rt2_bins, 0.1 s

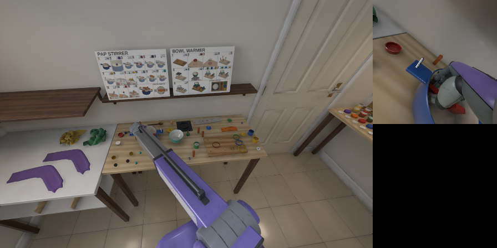R 872 135 49, 5 3 -100, 95 -30 4, 17, tips 15 31 122, 24 63 122, 6 63 123, -7 29 65, -16 32 56. Base. Camera 32 136 892, 66 -31 -69, -43 -90 0

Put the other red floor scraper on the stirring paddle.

0 128 128 128 128 128 128 206 128 128 128 128 128 128 128 128 128 128 128 128 128 128 128 128 128 128
